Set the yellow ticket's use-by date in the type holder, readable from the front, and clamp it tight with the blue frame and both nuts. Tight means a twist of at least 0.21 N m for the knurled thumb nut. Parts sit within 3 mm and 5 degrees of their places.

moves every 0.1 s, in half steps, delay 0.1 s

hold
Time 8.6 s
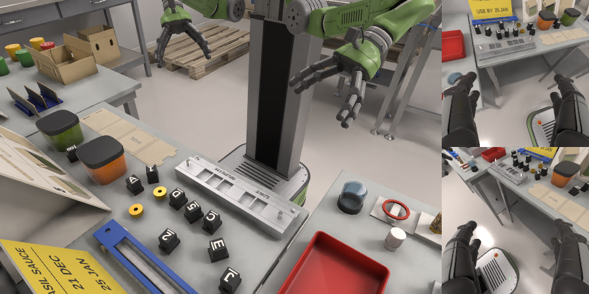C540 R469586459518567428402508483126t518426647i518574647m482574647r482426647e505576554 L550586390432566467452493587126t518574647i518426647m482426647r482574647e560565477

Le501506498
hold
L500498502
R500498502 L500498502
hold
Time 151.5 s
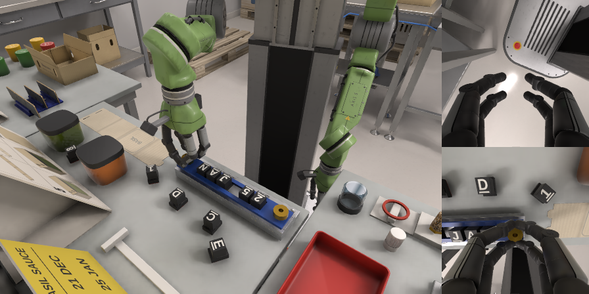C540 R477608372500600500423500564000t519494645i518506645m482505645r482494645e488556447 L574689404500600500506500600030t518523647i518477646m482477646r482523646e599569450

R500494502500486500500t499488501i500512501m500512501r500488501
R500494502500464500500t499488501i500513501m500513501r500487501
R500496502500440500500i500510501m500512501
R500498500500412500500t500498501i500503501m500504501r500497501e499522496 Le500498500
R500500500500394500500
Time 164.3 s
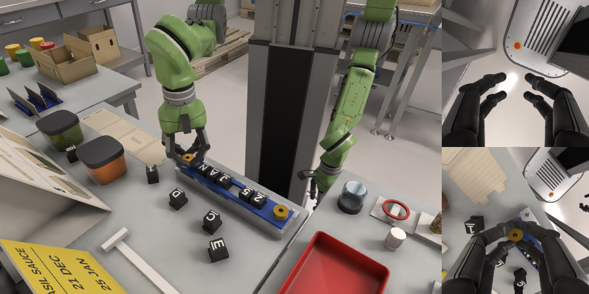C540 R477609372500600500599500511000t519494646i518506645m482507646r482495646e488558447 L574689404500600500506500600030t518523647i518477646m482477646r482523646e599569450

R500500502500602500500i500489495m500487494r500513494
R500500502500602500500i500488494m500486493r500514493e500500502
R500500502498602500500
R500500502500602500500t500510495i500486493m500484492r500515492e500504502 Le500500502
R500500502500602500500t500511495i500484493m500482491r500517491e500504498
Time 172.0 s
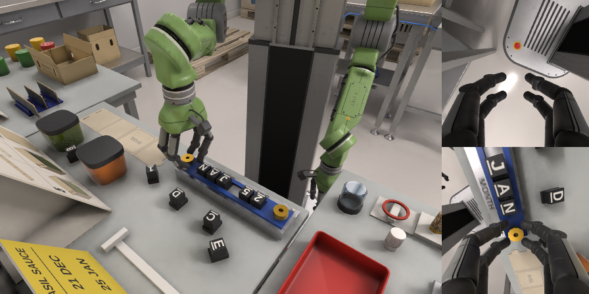C540 R477608372500600500422500437022t519481647i518520647m482519647r482480647e488559447 L574689404500600500506500600030t518523647i518477646m482477646r482523646e599569450

Ri500497500r500504500
R500500500i500493499
Rr500505499
R502488500
R503470497i500499500
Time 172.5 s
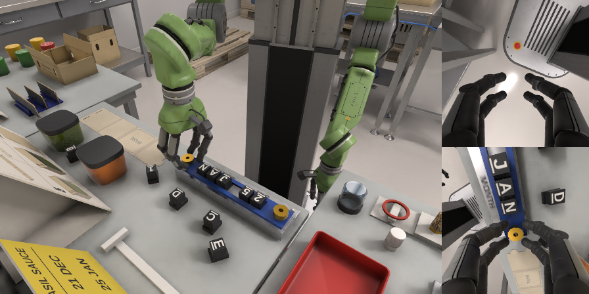C540 R477607372500600500424500436021t519482647i518519646m482518646r482481647e488559447 L574689404500600500506500600030t518523647i518477646m482477646r482523646e599569450

R510468491500482500500
R519478485500454500500
R523488482502432500500e501508477 Le500498500
R522492480502418500500e500514475
R524496480500412498500
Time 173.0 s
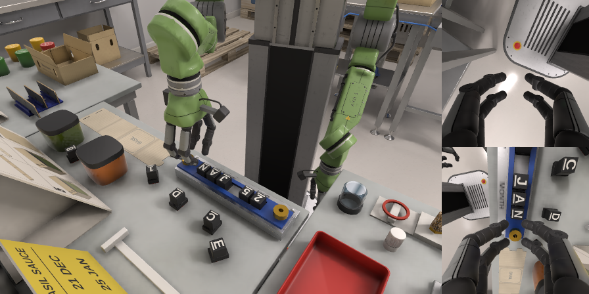C540 R482602368500600500460500409020t519482647i518518646m482518646r482482646e488559442 L574689404500600500506500600030t518523647i518477646m482477646r482523646e599569450

R526498479500412498500
R527498477500412500500
R527498477500410500500e505498478
R527498477500410500500e506492480
R527498477500410500500e505502476 Le500496498
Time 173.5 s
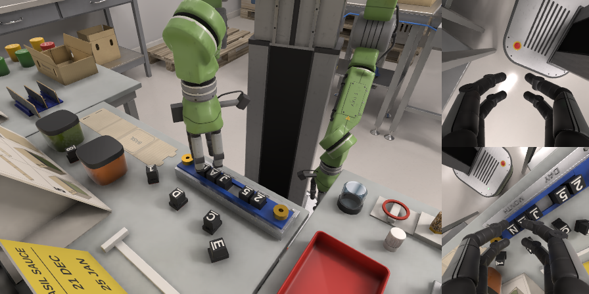C540 R488602363500600500532500405020t519482647i518518646m482518646r482482646e489560437 L574689404500600500506500600030t518523647i518477646m482477646r482523646e599569450

R529500477500410500500e507502478
R529498477500412498500
R527498477500412498500
R527498477498410499500
R529498477498410500500e509502475
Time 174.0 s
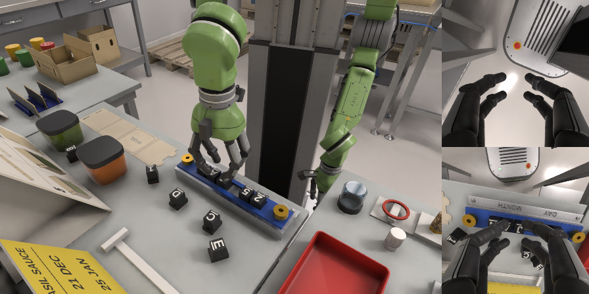C540 R497602356500600500595500468020t519482647i518518646m482518646r482482646e491561429 L574689404500600500506500600030t518523647i518477646m482477646r482523646e598569449

R529498477500410500500e509494477
R527498477500410500500e511494477
R527500477500410500500
R527498477498412499500
R527498477498412499500
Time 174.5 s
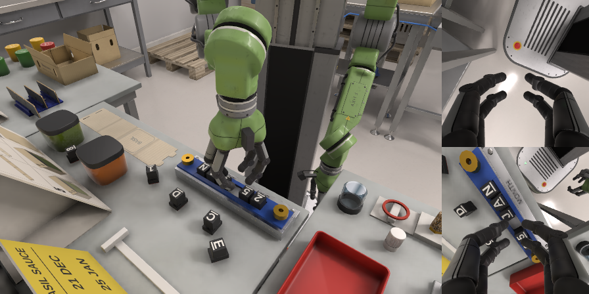C540 R504601349500600500588500548020t519482647i518518646m482518646r482482646e494560422 L574689404500600500506500600030t518523647i518477646m482477646r482523646e598569449

R530498479500410500500
R530498479500410500500e512496474
R527498477500410500500e513490478
R527498477498410499500e513498476 Le500498500
R527498477498410499500e512506474 Le500498500
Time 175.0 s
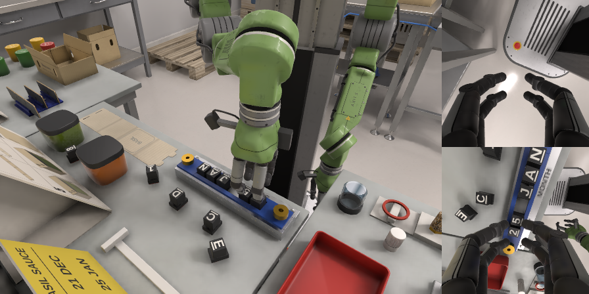C540 R511601343500600501531499595020t519482647i518518646m482518646r482482646e497560416 L574689404500600500506500600030t518523647i518477646m482477646r482523646e598569449

R528498479498410500500
R528498479500412500500
R527496477500412498500
R527498477500414498500
R524498480498418500500
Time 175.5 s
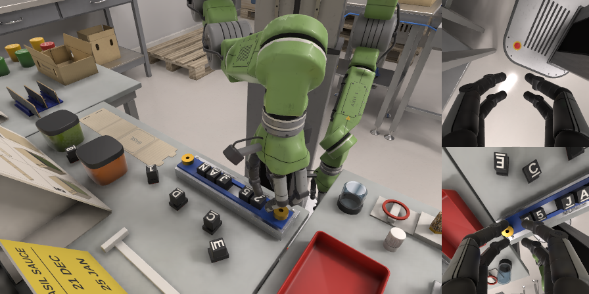C540 R519601337500600501452499587020t519482647i518518646m482518646r482482646e501560409 L574689404500600500506500600030t518523647i518477646m482477646r482523646e598569449

R518498488498440500500
hold
R500498502500494498500
hold
hold
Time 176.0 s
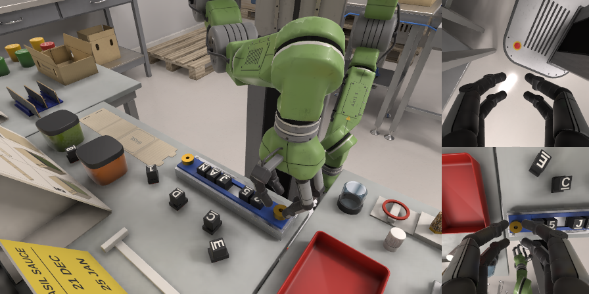C540 R522601334500600501424500565020t519482647i518518646m482518646r482482646e503560405 L574689404500600500506500600030t518523647i518477646m482477646r482523646e598569449

R499506502
R499518502
R500524502
R500526502498500500500
R499522502
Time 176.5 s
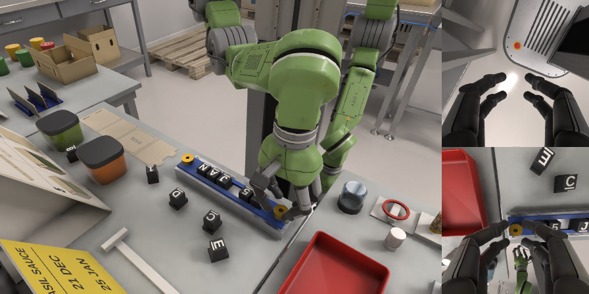C540 R522606334500600500425500566020t519482647i518518646m482518646r482482646e503563406 L574689404500600500506500600030t518523647i518477646m482477646r482523646e598569449

R499516502
R499510502
hold
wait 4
R499500504
hold
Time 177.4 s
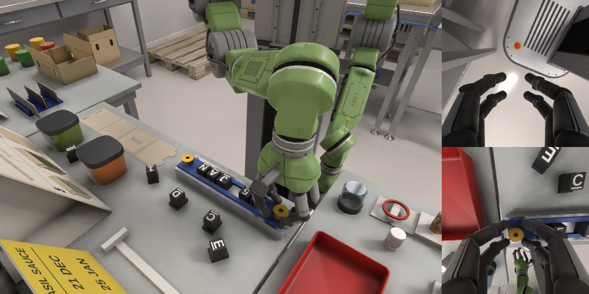C540 R522608334500600500425500566020t519482647i518518646m482518646r482482646e503564407 L574689404500600500506500600030t518523647i518477646m482477646r482523646e598569449

hold
hold
Rt500505500i500495500m500495500r500504500
hold
Rt500505500i500495500m500495500r500504500
Rt500505500i500495500m500495500r500505500
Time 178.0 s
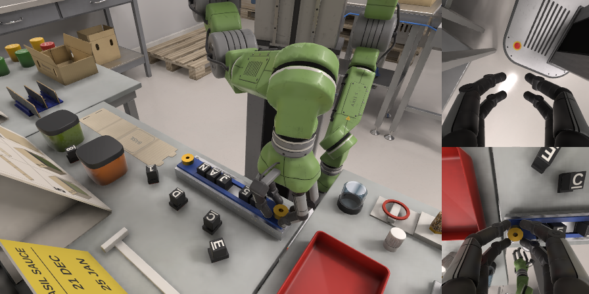C540 R522608335500600500425500566012t519486647i518515647m482514647r482485646e503564407 L574689404500600500506500600030t518523647i518477646m482477646r482523646e598569449

R499498502t500505500i500495500m500495500
Rt500505500i500495500m500495500r500505500
Rt500505500i500495500m500495500r500505500
Rt499500500i500495500m500495500r500505500
Ri500495500m500500499r500505500
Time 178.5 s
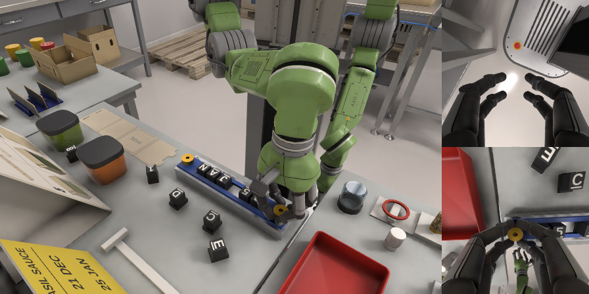C540 R522608335500600500425500566001t519492647i518509647m482509647r482491647e503564407 L574689404500600500506500600030t518523647i518477646m482477646r482523646e598569449

Rt500502499i500498499m500497499r500502499
Rt500509497i500492496m500490496r500508496
Rt500514494i500485492m500483492r500515492
Rt500515492i500480489m500479489r500520489
Rr500519490
R500496502500528500500t499513494
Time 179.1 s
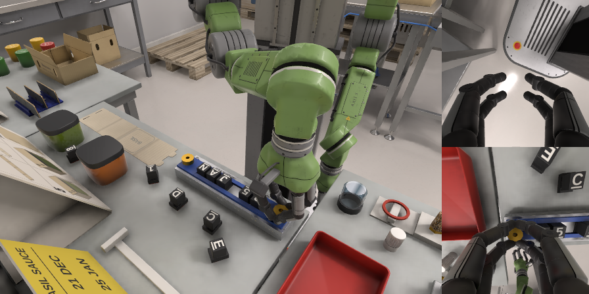C540 R522609335500600500425500566000t519495646i518506646m482506646r482494645e503564407 L574689404500600500506500600030t518523647i518477646m482477646r482523646e598569449

R500496500500570500500t499512494r500517491
R500496500500598498500
R499496502500606500500m500484492
R499498502500608500500r500513493
R500496502500610500500i500486492m500480490r500511494
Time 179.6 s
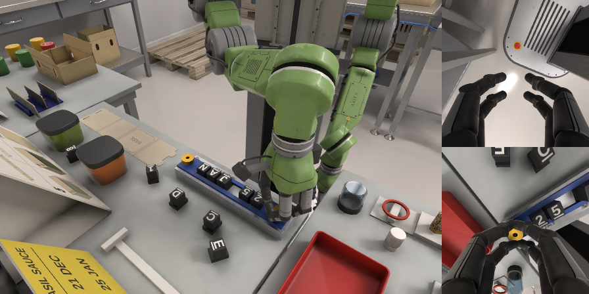C540 R522609335500600500477500597000t519494646i518502644m482507646r482500643e503562407 L574689404500600500506500600030t518523647i518477646m482477646r482523646e598569449

R499498502500496500500
Rt499517492m500475488
hold
hold
hold
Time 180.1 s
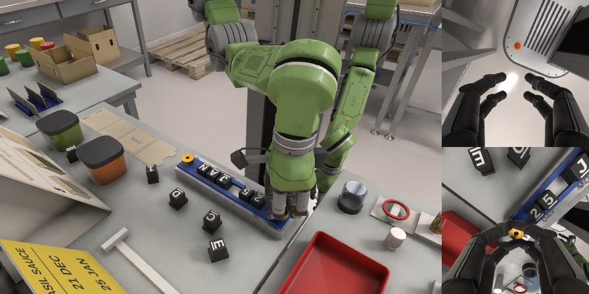C540 R522607334500600499495501600000t519493647i518503645m482507647r482499643e503561407 L574689404500600500506500600030t518523647i518477646m482477646r482523646e598569449

R499510506502532500500t500515493
R499512506502564500500m500480489
R499512506500580500500
R499512504500582500500
R499512504502582500500
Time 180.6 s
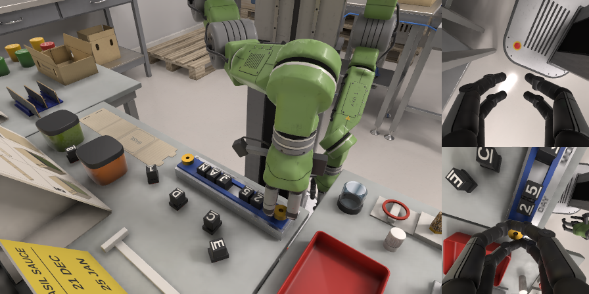C540 R522608334499600499546501589000t519490647i518497642m482512648r482504641e503559408 L574689404500600500506500600030t518523647i518477646m482477646r482523646e598569449

R499512504502578500500i500491495
R501514506502560500500
R501514504502540500500
R501514504502530500500
R501514504502528500500
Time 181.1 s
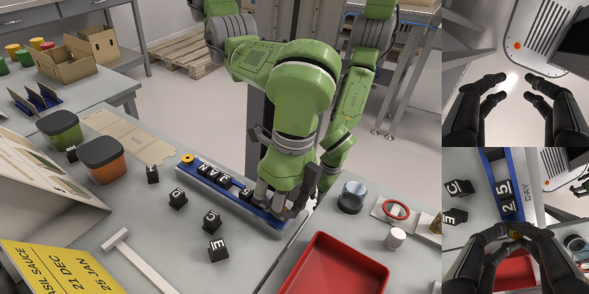C540 R522607334499600499581501559000t519488648i518496642m482512648r482504641e503557408 L574689404500600500506500600030t518523647i518477646m482477646r482523646e598569449

R503514505501528498500
R503514505501526498500t500516493i500496498m500479491r500503499
R506514507502516500500t500509496i500506502m500492497r500493502
Rt500507497i500507503m500494498r500492503
R503512505502502500500i500508503r500492503
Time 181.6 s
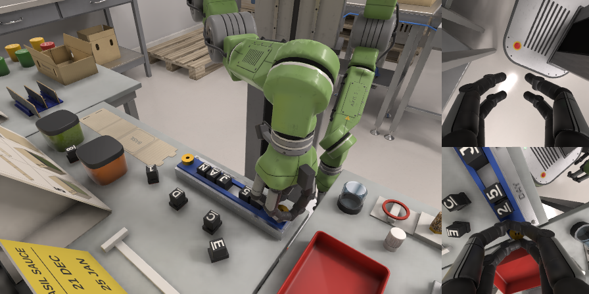C540 R522608334500600499591501542000t519488648i518497642m482510647r482502641e502556408 L574689404500600500506500600030t518523647i518477646m482477646r482523646e598569449

R503512505i500508503m500494497r500493503
Rt500507497m500494497r500493503
R500500500500500500500i500508503
hold
hold
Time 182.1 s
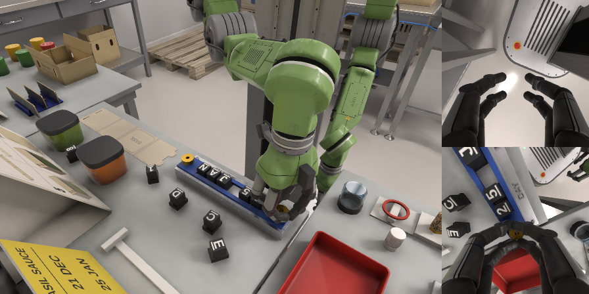C540 R522607334499600499591501541000t519490647i518501642m482510647r482494644e502556408 L574689404500600500506500600030t518523647i518477646m482477646r482523646e598569449

Rt500504498m500494498r500500501
R500500500500500500500i500505503
Rm500493498r500501500
Rr500502500
hold
Ri500505502
R500504502t500501499i500507503m500494498r500499500
R503512505502496500500t500495500i500514504m500500499r500494501
R503514505502494500500t500490500i500520505m500507499r500488502
R503510505502492500500t500489500i500522506m500509500r500488502
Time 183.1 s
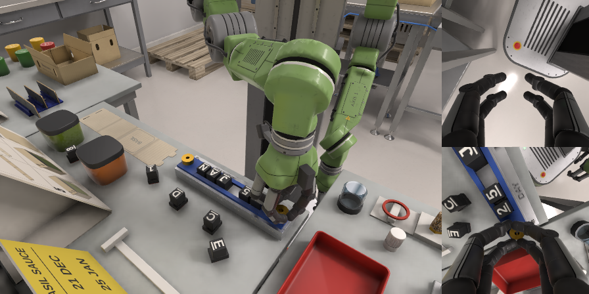C540 R522607334499600500591501541000t519488647i518501641m482509647r482494645e502556408 L574689404500600500506500600030t518523647i518477646m482477646r482523646e598568449

R503510505500482500500t500493500i500524507m500510500r500491501
R503512505500466498500t500498500i500522507m500507500
R501508504500446498500t500501500i500506502m500502500
R499504504502432500500t500502500i500498500
R499506504502444500500t499503499i500492497m500493498r500507498
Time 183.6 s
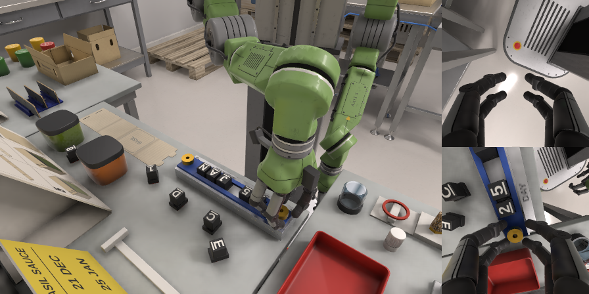C540 R522609335500600500578500562029t519480647i518525648m482520646r482482646e502557409 L574689404500600500506500600030t518523647i518477646m482477646r482523646e598569449

R499506502500472500500t499508497i500485494m500486495r500514495
Rt500511496i500482493m500482493r500518493
Rt500508497i500483494m500488495r500512495
R496502501t500502499i500487496m500497499r500506498
Rt500502499i500485495m500499500r500507497
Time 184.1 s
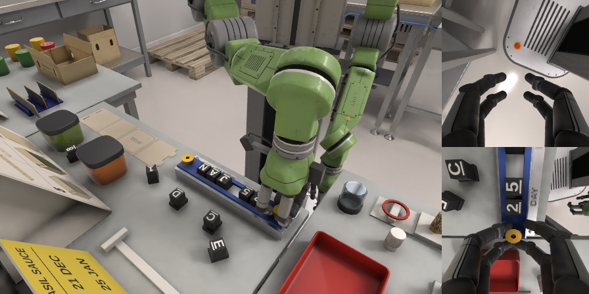C540 R523610335500600500560500580017t519488644i518521646m482505641r482490644e503558408 L574689404500600500506500600030t518523647i518477646m482477646r482523646e598569449

Rt500505498i500480493m500495498r500511495
R496502501500524500500m500494498r500512495
R496500501500564500500
R494500501500590500500i500481493
R494500501500598500500m500494497
